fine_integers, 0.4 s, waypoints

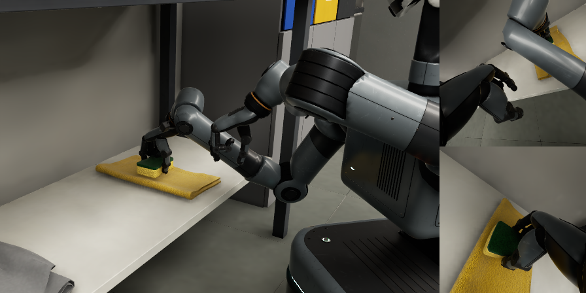R 482 -504 43, -1 0 -100, 59 -81 0, 29, tips 16 13 124, 26 73 125, 6 44 73, -13 40 65. L 357 -246 157, 0 0 -100, -91 40 0, 24, tips 17 -18 124, 26 -74 125, 6 -44 75, -13 -40 67. Camera 706 784 568, -29 -90 -33, -96 29 5
48154,-50404,4329,-29878,-9674,134,2854,1622,1318,12392,2587,7281,12530,560,4362,7330,-1316,4044,6511,35694,-24561,15706,17137,-26299,-53,2426,1659,-1841,12389,2600,-7419,12518,560,-4415,7498,-1310,-4013,6664

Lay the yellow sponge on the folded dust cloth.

48265,-50328,2890,-29860,-9682,101,1314,1671,1817,12363,2567,6761,12487,560,4362,7230,-1324,4082,6501,35697,-24568,15722,17135,-26295,-54,2423,1670,-1849,12390,2628,-7442,12533,560,-4350,7453,-1346,-4010,6675
